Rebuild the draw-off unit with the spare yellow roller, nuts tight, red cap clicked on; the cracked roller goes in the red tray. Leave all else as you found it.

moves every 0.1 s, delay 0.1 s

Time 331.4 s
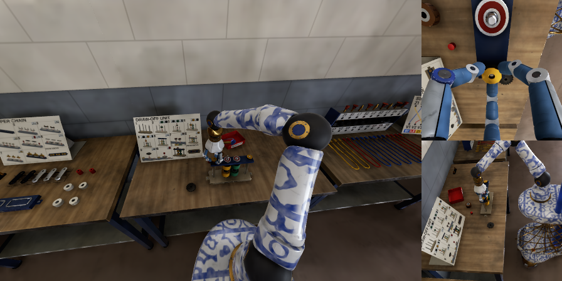C543 R502644370500600500444500417024t500481646i517509646m482511646e551550312

R499500500500555500500
R499499500500554500500e487494495
R499499500500554500500
R499500501500554500500
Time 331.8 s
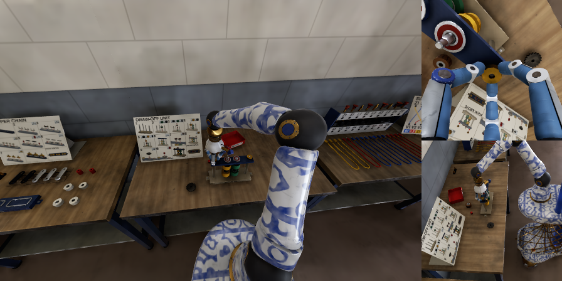C543 R502644370500600500402500482024t500481646i517509646m482511646e544547309

R499500501500555500500
R499500501500555500500t500513494m514490493
R499500501500554500500
R500500501500554500500
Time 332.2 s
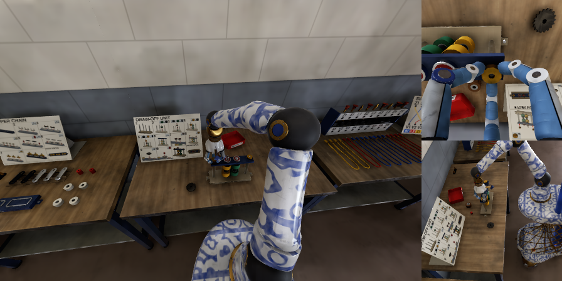C543 R502644370500600500419500558024t500481646i517509646m482510646e538545307

R500499501500554500500
R500500501500555500500
R500500500500555500500
R500500500500554500500
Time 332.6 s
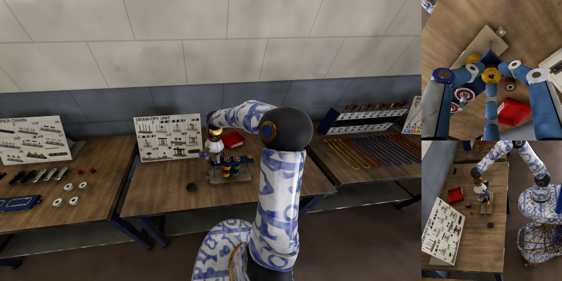C543 R502645370500600500484500599024t500481646i516509646m481510646e533543306

R500500500500554500500
R500500500500555500500e494499497
R501500500500555500500
R501500500500554499500
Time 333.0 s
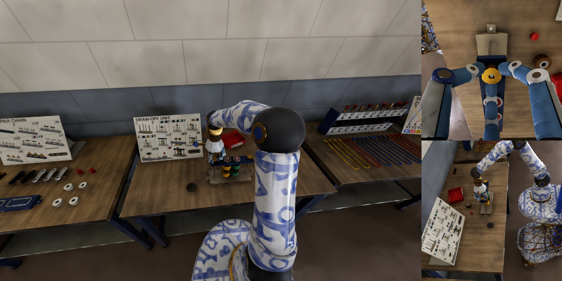C543 R502644370500600500560501580024t500481646i516510646m481510646e530543304

R500500499500554499500
R500500499500554500500
R500499499500555500500
R500499499500555500500
